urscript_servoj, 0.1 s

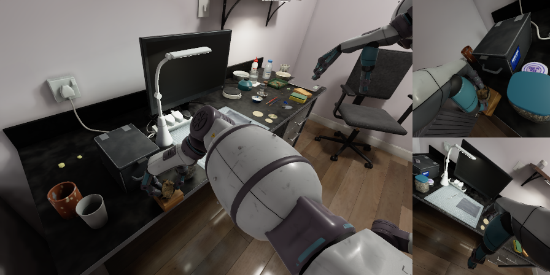R joints 153 28 -77 121 -97 101 -89, 599 47 329, 0 0 -100, 100 0 0, 119, tips 21 -14 152, 30 130 154, 6 130 155. L joints 145 70 -110 94 58 -78 84, 809 596 62, 0 0 -100, -57 -82 0, 33, tips 22 -33 152, 30 -85 154, 6 -88 155. Torso joints 221. Camera 498 785 530, 53 -59 -61, -71 -70 6
servoj([2.6646, 0.4960, -1.3508, 2.1203, -1.6940, 1.7680, -1.5524]) # right
rq_move(0) # right
set_thumb([0.021, -0.014, 0.152]) # right
set_index([0.030, 0.130, 0.154]) # right
set_middle([0.006, 0.130, 0.155]) # right
servoj([2.5236, 1.2162, -1.9256, 1.6333, 1.0099, -1.3638, 1.4637]) # left
rq_move(184) # left
set_thumb([0.022, -0.033, 0.152]) # left
set_index([0.030, -0.085, 0.154]) # left
set_middle([0.006, -0.088, 0.155]) # left
set_torso([0.221])

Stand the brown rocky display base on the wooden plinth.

servoj([2.5137, 1.2164, -1.9255, 1.6327, 1.0057, -1.3568, 1.4689]) # left
rq_move(215) # left
set_thumb([0.022, -0.041, 0.151]) # left
set_index([0.030, -0.081, 0.153]) # left
set_middle([0.006, -0.082, 0.153]) # left
